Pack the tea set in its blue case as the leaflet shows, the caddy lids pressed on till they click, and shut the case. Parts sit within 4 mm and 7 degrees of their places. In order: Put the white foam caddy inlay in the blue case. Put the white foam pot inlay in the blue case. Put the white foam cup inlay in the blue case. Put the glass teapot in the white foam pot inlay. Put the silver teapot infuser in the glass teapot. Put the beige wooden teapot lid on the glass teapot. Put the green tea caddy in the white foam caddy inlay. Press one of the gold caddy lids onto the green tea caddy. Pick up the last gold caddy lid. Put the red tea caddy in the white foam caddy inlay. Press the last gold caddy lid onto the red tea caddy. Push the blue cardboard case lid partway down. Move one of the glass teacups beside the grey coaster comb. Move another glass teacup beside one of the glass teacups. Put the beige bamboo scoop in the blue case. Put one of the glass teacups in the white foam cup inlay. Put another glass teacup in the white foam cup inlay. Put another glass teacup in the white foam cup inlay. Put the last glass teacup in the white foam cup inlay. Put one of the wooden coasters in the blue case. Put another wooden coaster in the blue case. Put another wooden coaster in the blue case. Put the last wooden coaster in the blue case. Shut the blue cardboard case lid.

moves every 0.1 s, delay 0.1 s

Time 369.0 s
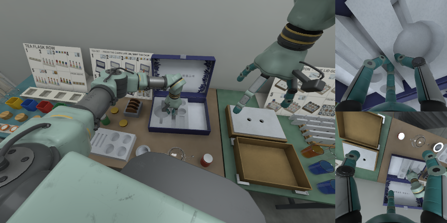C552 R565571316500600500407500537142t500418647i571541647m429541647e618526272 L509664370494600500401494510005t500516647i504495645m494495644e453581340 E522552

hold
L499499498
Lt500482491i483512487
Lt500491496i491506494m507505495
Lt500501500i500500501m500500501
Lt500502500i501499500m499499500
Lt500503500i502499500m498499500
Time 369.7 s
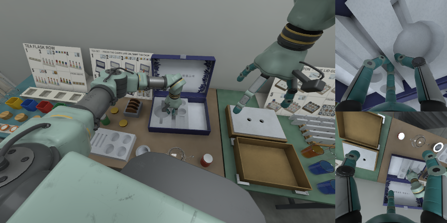C552 R565571316500600500407500537142t500418647i571541647m429541647e618526272 L509664370494600500401494510006t500517647i505494646m493494644e452581340 E522552

Lt500503499i503499499m497499499
hold
Lt500501500
Lt500498500
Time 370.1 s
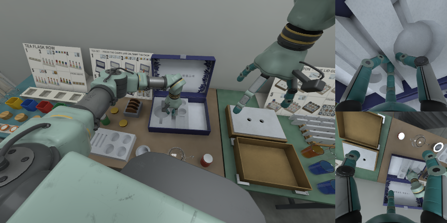C552 R565571316500600500407500537142t500418647i571541647m429541647e618526272 L509664370494600500401494510012t500520647i507493646m491493644e452581340 E522552

Li504498500m499499501
L500498499i505498500m498499501
L500493499
L500486499
L500479499
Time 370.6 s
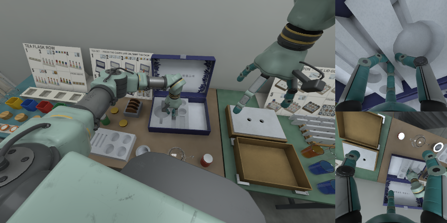C552 R565571316500600500407500537142t500418647i571541647m429541647e618526272 L509663370494600500401494510016t500519646i512491646m488492645e452581340 E522552

L499476499
L499477499
L499481498i502500501m498499501
L500487498m497499501
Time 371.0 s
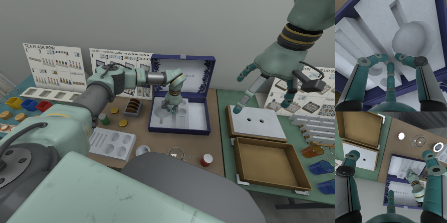C552 R565571316500600500407500537142t500418647i571541647m429541647e618526272 L509657370494600500401495510017t500518646i513491646m488492645e451577341 E522552

hold
Lm498500501
hold
L500498499
hold
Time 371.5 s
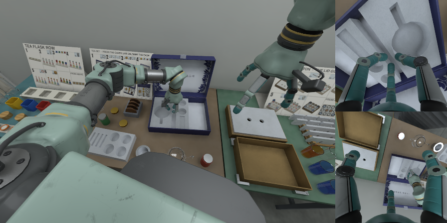C552 R565571316500600500407500537142t500418647i571541647m429541647e618526272 L509654370494600500401494510020t500518646i515491646m485491646e450575342 E522552

L502498499t500505500i506498500m495497500
L509498497t500513500i513493500m488493500
L518498496t500521500i519490500m482489500
L530498495500499499500t500516500m485491500
L537497495500499498500
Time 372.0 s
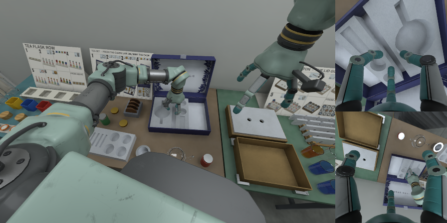C552 R565571316500600500407500537142t500418647i571541647m429541647e618526272 L513654369495600500401495510051t500535647i529483647m472484647e453575342 E522552

L542497494
L543497494501499498500
L543497493501499498500
L543497494
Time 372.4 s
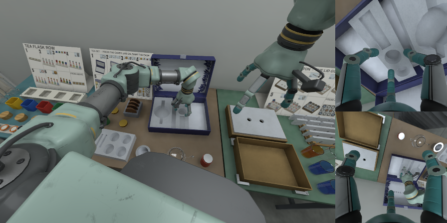C552 R565571316500600500407500537142t500418647i571541647m429541647e618526272 L525653368496600499400496509064t500540647i535480647m466480647e464576341 E522552

L543497493500500498500
L542498493500500498500
L539502494501499498500
L534510494501499498500
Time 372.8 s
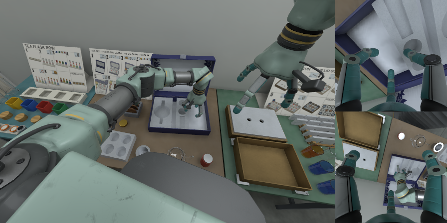C552 R565571316500600500407500537142t500418647i571541647m429541647e618526272 L541653366498600499400499508064t500540647i535480647m465480647e478576338 E522552

L522519496
L510524497
L501523498
L498518498
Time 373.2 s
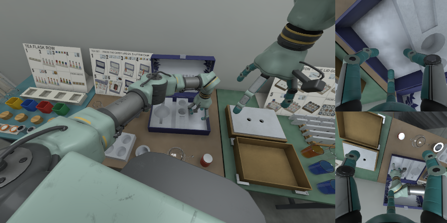C552 R565571316500600500407500537142t500418647i571541647m429541647e618526272 L548659365500600500400500508064t500540647i535480647m465480647e488580333 E522552

L498510499
hold
hold
hold
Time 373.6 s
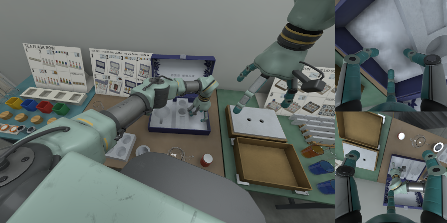C552 R565571316500600500407500537142t500418647i571541647m429541647e618526272 L549663365500600500400500508064t500540647i535480647m465480647e490583331 E522552

hold
hold
hold
L496498498
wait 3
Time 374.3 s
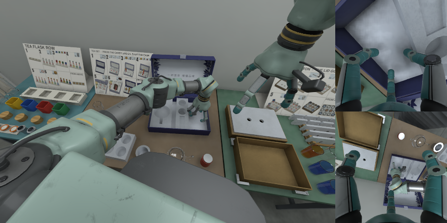C552 R565571316500600500407500537142t500418647i571541647m429541647e618526272 L548663365500600500400500508064t500540647i535480647m465480647e489583331 E522552

hold
L498498499
L495498499
L493498499
L492498499
L492498500
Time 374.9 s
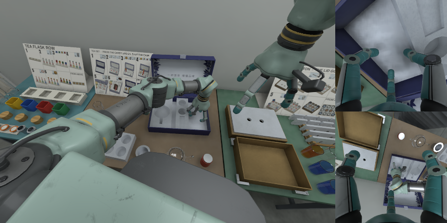C552 R565571316500600500407500537142t500418647i571541647m429541647e618526272 L547663365500600500400500508064t500540647i535480647m465480647e488583332 E522552

L491498500
L491498500
L491498499
L491499500
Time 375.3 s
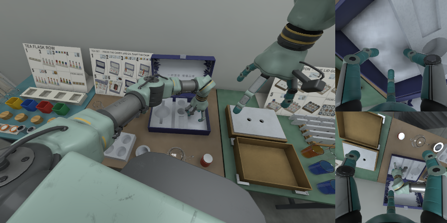C552 R565571316500600500407500537142t500418647i571541647m429541647e618526272 L545663366500600500400500508064t500540647i535480647m465480647e485583333 E522552

L491499500
L492499500
L492498500
L492498500
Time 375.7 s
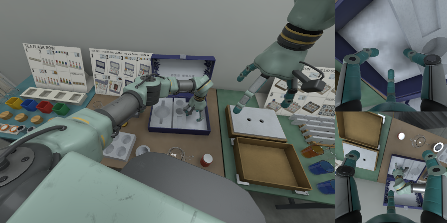C552 R565571316500600500407500537142t500418647i571541647m429541647e618526272 L542663366500600500400500508064t500540647i535480647m465480647e483583334 E522552

L492498500
L492498500
L492499499
L493499499
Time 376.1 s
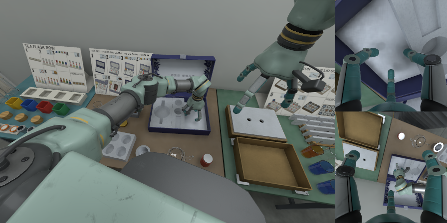C552 R565571316500600500407500537142t500418647i571541647m429541647e618526272 L540663367500600500400500508064t500540647i535480647m465480647e480583335 E522552

hold
hold
hold
L498488498t500502500
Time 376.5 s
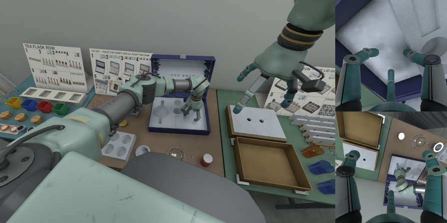C552 R565571316500600500407500537142t500418647i571541647m429541647e618526272 L539663367500600500400500508063t500539646i535480647m465480647e479583335 E522552

L498476497
L495460496
L490453494500501500500
L479455490500504500500
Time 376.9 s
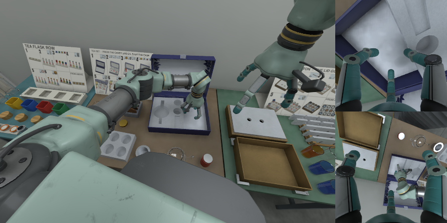C552 R565571316500600500407500537142t500418647i571541647m429541647e618526272 L538655366500600500400500508065t500540646i535480647m465480647e476579337 E522552

L468464484499507500500
L458475480499510500500
L453482478499512500500t500499500
L450485476499513500500
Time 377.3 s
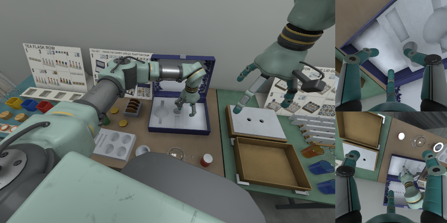C552 R565571316500600500407500537142t500418647i571541647m429541647e618526272 L528644361500600500401500516065t500540646i535480647m465480647e463571342 E522552

L449487476499514500500
L449487475499514500500
L449486475500514500500
L450485475500514500500
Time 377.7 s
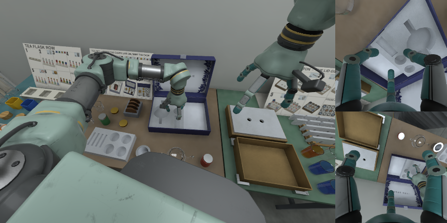C552 R565571316500600500407500537142t500418647i571541647m429541647e618526272 L511640354501600500405500532064t500540646i535480647m465480647e444568343 E522552

L450486475499514501500
L451486476499514501500
L451487476499514501500
L450491476499513500500
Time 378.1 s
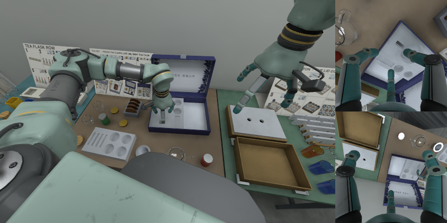C552 R565571316500600500407500537142t500418647i571541647m429541647e618526272 L494635346500600500412500547064t500540646i535480647m465480647e427564340 E522552

L449495477499513500500
L448498478500513500500
L448500479500513500500
L448501478500512501500
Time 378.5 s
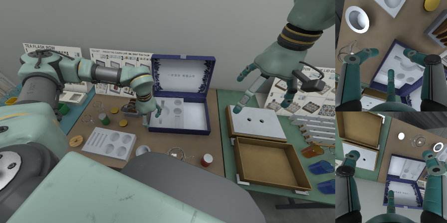C552 R565571316500600500407500537142t500418647i571541647m429541647e618526272 L477634339501600500420501560064t500540646i535480647m465480647e410561334 E522552

L449501478500512501500
L449501478500512500500
L449501479500513500500
L449502478500513500500
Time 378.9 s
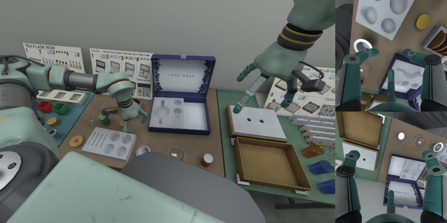C552 R565571316500600500407500537142t500418647i571541647m429541647e618526272 L460635332500600500429500571064t500540646i535480647m465480647e394559323 E522552

L450502479500512501500
L453502480500511501500
L458501482500510501500
L467501485500508500500
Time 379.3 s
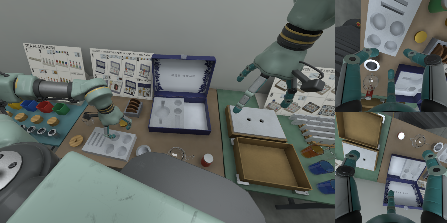C552 R565571316500600500407500537142t500418647i571541647m429541647e619526272 L443636326500600500440500580064t500540646i535480647m465480647e380557308 E522552

L476500488500506500500
L486499493
hold
hold
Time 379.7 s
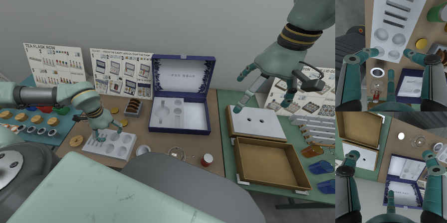C552 R565571316500600500407500537142t500418647i571541647m429541647e619526273 L435636323500600500445500584064t500540646i535480647m465480647e373556297 E522552

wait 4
L501499498
L502499498
L503499498
hold
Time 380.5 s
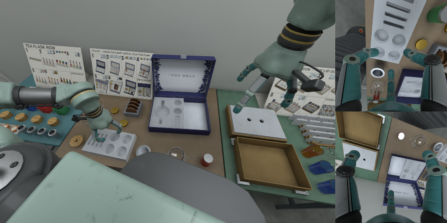C552 R565571316500600500407500537142t500418647i571541647m429541647e619526272 L435636322500600500445500584064t500540646i535480647m465480647e373555297 E522552

hold
hold
hold
R501503498e499505501 L500503499e502504503
R501511498e499512501 L500510499e502511503
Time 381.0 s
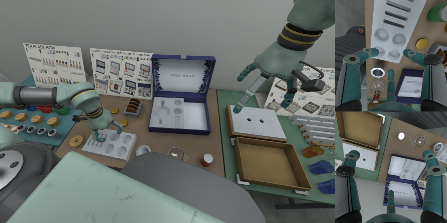C552 R565571316500600500407500537142t500418647i571541647m429541647e619526272 L435636322500600500445500584064t500540646i535480647m465480647e373556297 E522552

R501521498e499522501 L500520499e502520503
R501528499e500529501 L501528499e502528503
R500533499e500533502 L501533499e502531504
R500531499e500531501 L501531498e502530504
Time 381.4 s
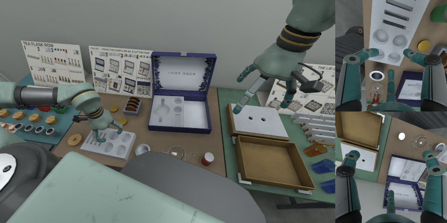C552 R565572316500600500407500537142t500418647i571541647m429541647e619527273 L435637323500600500445500584064t500540646i535480647m465480647e373555298 E522552

R500528498e500529501 L500527498e501528503
R501525498e499527501 L500524498e501528502
R501521497e499524500 L500520499e500527500
R501513498e498517500 L501513499e500521500
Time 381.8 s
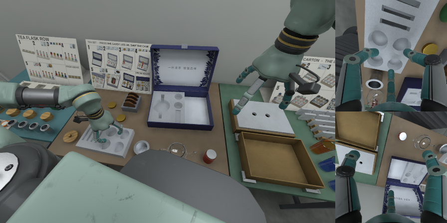C552 R565573316500600500407500537142t500418647i571541647m429541647e619527273 L435638322500600500445500584064t500540646i535480647m465480647e374556298 E522552

L501505499
hold
hold
hold
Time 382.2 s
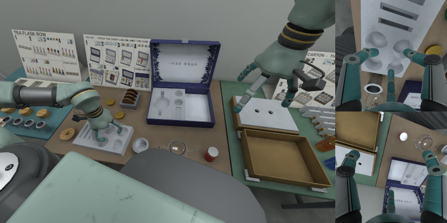C552 R565570316500600500407500537142t500418647i571541647m429541647e619526272 L435636322500600500445500584064t500540646i535480647m465480647e373555297 E522552

hold
L500502499
L500504500
L501508500500501500500
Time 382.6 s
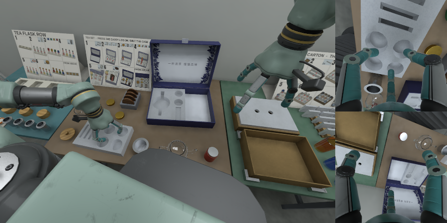C552 R565571316500600500407500537142t500418647i571541647m429541647e619526272 L435637322500600500445500584064t500540646i535480647m465480647e373555297 E522552

L502510501
L502512500
L501512500
L501511500
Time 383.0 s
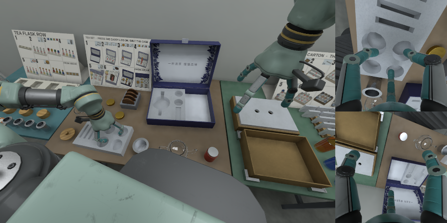C552 R565571316500600500407500537142t500418647i571541647m429541647e619526272 L436640323500600500446500584064t500540646i535480647m465480647e374556299 E522552

L500510499
L500508499
L500505499
L500503499
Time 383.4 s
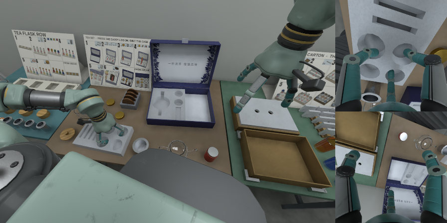C552 R565571316500600500407500537142t500418647i571541647m429541647e619526272 L435644323500600500446500584064t500540646i535480647m465480647e375557300 E522552

hold
hold
hold
Lt500490500i493504500m507504500
Lt500494503i495503502m505503502
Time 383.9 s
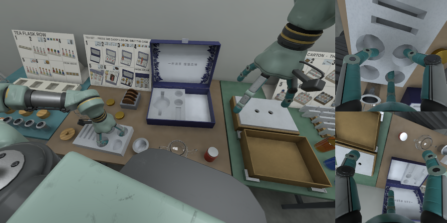C552 R565571316500600500407500537142t500418647i571541647m429541647e619526272 L435645323500600500446500584064t500539646i535480647m466480647e375557301 E522552

L501498499t500494502i495503501m505503501
Lt500493502i494503501m506503501
Lt500492501i493504500m507504500
Lt500491500i492504499m507504499
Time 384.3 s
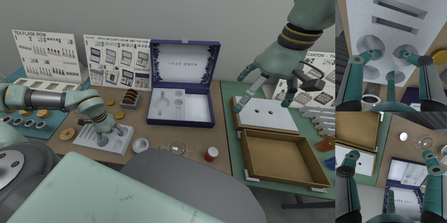C552 R565571316500600500407500537142t500418647i571541647m429541647e619526272 L435645323500600500446500584047t500529649i529484648m472484648e375557301 E522552

Lt500489498i491504498m509505498
Lt500488498m508503499
Lt500489498i492501499
Lt500489497m508500498
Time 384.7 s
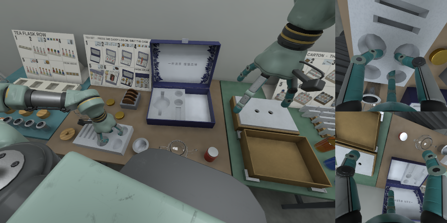C552 R565571316500600500407500537142t500418647i571541647m429541647e619526272 L436645323500600500446500584036t500516648i528487649m472487649e375557301 E522552

Lt500488496m508501498
hold
hold
Lt500489495
L500497498t500486493
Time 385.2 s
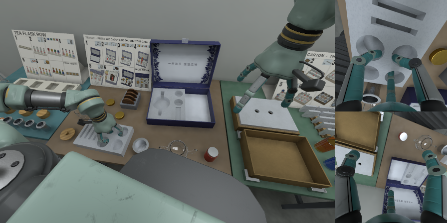C552 R565571316500600500407500537142t500418647i571541647m429541647e619526272 L436645323500600500446500584034t500510647i527483649m473484649e375557301 E522552

L500493498t500485492
L500488499t500485492i492506498
L501483499t500485492m508506498
L501481499t500487492
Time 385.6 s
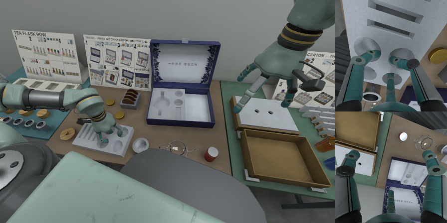C552 R565571316500600500407500537142t500418647i571541647m429541647e619526272 L435643323500600500446501584031t500503644i528482650m472482649e375557300 E522552

L501479499
L500480499
L500481499
L500484498
